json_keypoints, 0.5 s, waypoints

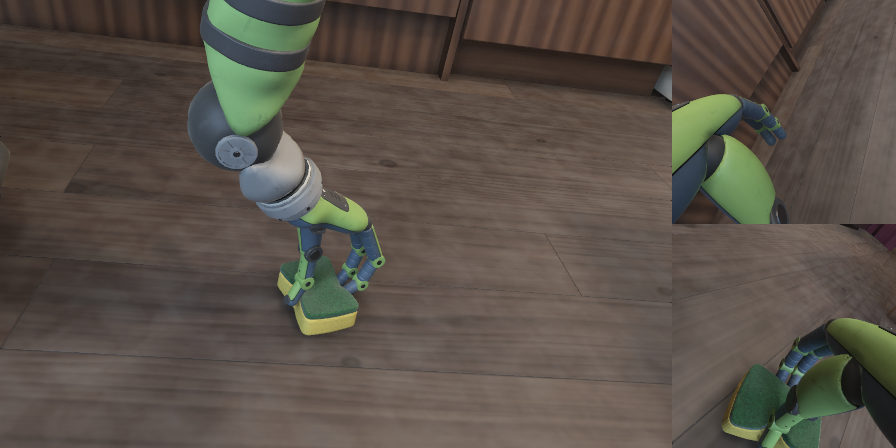R 489 -442 25, 0 0 -100, 92 -40 0, 46, tips 15 10 146, 24 71 144, 6 71 144. L 713 1 280, 0 0 -100, -100 0 0, 118, tips 15 27 141, 23 -110 144, 6 -110 144. Camera 116 -732 452, 65 49 -58, 67 -73 13
{"right": {"points": [488.2, -441.9, 144.9, 458.3, -428.7, 24.7, 519.2, -455.4, 25.0], "thumb": [15.0, 9.5, 146.1], "index": [23.7, 70.9, 143.8], "middle": [5.9, 70.9, 144.4]}, "left": {"points": [712.9, 0.3, 399.8, 643.6, 0.5, 279.9, 781.7, 0.5, 279.6], "thumb": [15.1, 27.5, 140.9], "index": [23.2, -110.2, 143.8], "middle": [6.1, -110.3, 143.7]}}

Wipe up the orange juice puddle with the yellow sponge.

{"right": {"points": [488.4, -441.7, 144.5, 448.2, -424.3, 24.3, 529.4, -459.8, 24.7], "thumb": [15.0, -4.6, 144.1], "index": [23.5, 86.0, 143.9], "middle": [6.0, 86.1, 144.3]}, "left": {"points": [712.9, 0.7, 399.7, 643.7, 0.8, 279.8, 781.8, 0.9, 279.6]}}
